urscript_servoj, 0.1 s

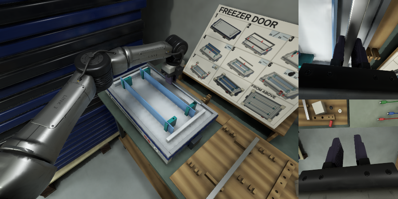R joints 122 77 -74 140 111 -105 66, 303 -321 383, 39 0 -92, -1 -100 0, 25. L joints 94 35 -98 54 -84 87 -80, 682 349 164, 0 0 -100, 99 -16 0, 17. Torso joints 301. Base. Head 44 48. Camera 217 54 621, 48 46 -74, 69 -72 0
servoj([2.1344, 1.3510, -1.2858, 2.4474, 1.9410, -1.8242, 1.1530]) # right
rq_move(186) # right
servoj([1.6402, 0.6140, -1.7103, 0.9498, -1.4683, 1.5215, -1.3975]) # left
rq_move(208) # left
set_torso([0.301])
set_base([0.000, 0.000, 0.0000])
set_head([0.7610, 0.8401])

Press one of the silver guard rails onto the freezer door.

servoj([1.6211, 0.6122, -1.7109, 0.9062, -1.4713, 1.5070, -1.4213]) # left
rq_move(254) # left
set_base([0.000, 0.000, 0.0001])
set_head([0.7593, 0.8403])
